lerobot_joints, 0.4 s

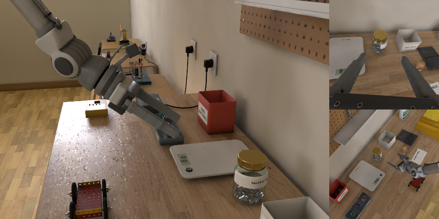R joints 35 28 -6 120 -142 26 -24, 425 -445 186, 39 -74 -55, -86 -50 6, 80. Torso joints 380. Camera -110 -780 466, 77 52 -37, 55 -83 0
{"j1.pos": 35.1, "j2.pos": 27.6, "j3.pos": -6.5, "j4.pos": 119.9, "j5.pos": -142.1, "j6.pos": 26.3, "j7.pos": -24.1, "grip.pos": 100, "t1.pos": 380.0}

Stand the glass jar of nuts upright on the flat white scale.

{"j1.pos": 58.3, "j2.pos": 41.0, "j3.pos": 13.3, "j4.pos": 103.0, "j5.pos": -160.0, "j6.pos": 21.2, "j7.pos": -24.9, "grip.pos": 100, "t1.pos": 379.1}
